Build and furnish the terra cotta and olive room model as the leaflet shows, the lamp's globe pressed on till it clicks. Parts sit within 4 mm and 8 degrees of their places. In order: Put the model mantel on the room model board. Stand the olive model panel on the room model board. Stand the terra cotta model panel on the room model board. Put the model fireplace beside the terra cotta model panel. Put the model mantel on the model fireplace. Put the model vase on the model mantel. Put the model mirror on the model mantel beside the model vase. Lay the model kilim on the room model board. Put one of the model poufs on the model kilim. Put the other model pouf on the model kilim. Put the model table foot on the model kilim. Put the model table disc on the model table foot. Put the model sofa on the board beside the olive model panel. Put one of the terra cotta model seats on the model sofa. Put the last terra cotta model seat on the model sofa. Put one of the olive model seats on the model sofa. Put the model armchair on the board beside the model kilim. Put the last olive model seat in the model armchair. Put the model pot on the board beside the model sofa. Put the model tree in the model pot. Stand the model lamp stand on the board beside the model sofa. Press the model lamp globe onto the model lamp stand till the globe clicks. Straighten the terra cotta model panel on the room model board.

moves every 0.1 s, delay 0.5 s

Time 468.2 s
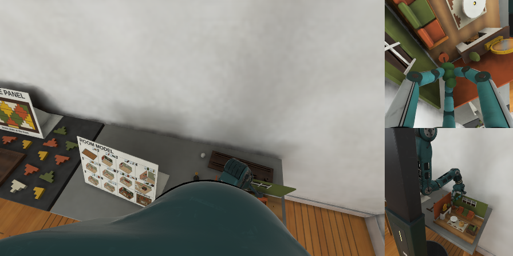C556 R541694298481598494406480472023t500481652i518510652m483510652e501649243

R501505500
R500505500
R500505501
R500504501
R500500500
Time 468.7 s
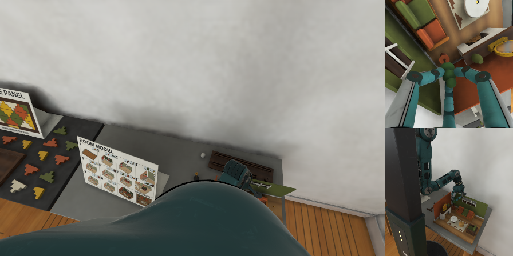C556 R542697298481598494406480472023t500481652i518510652m483510652e500649242

hold
R500500500
hold
hold
hold
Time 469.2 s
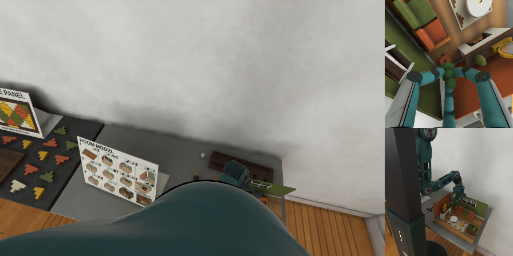C556 R542698298481598494406480472023t500481652i518510652m483510652e501649242

Rt500508496i490494495m510493495
R500501499t500503498i496498498m504497498
R500500498t500499500i501500500m499500500
Rt500499500
R499501498t500498500i501501500m499501500
R498499498t500498500i502501500m498501500
R499490500t500494500i505503500m495503500
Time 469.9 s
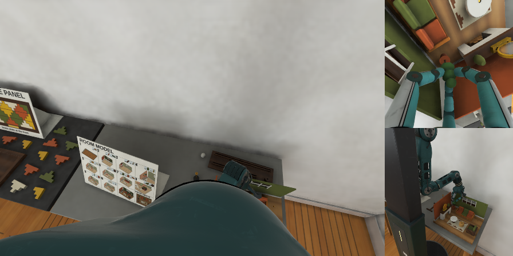C556 R542698298481598494406480472024t500480652i518511652m483510652e500649242

R499478501t500492500i507504500m493504500
R498468501502499499500i505503500
R494464502504497498500
R483465507508491494500
R472470514512484491500
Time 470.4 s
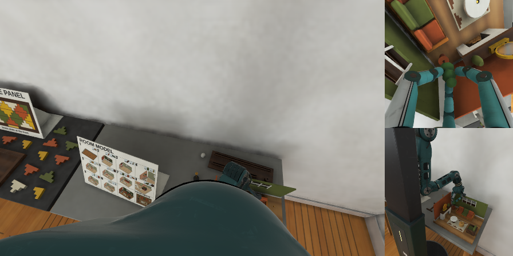C556 R541697297481598494406480472031t500477652i521512652m480512652e500649241

R461482519512477491500
R455494522509473493500
R455508524505472495500
R458520525502474496500
R464528521500478497500
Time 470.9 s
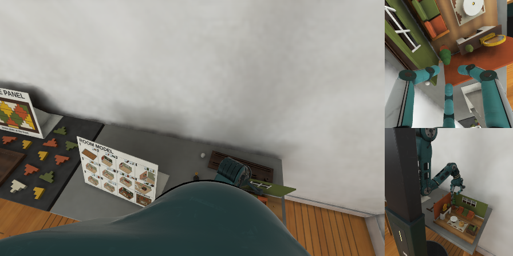C556 R534679301490599504410493458043t500470652i526515652m474515652e498649237

R471533516498482498500
R478535512496487498500
R484534510495491498500
R491531506495494499500
R495527504497496500500
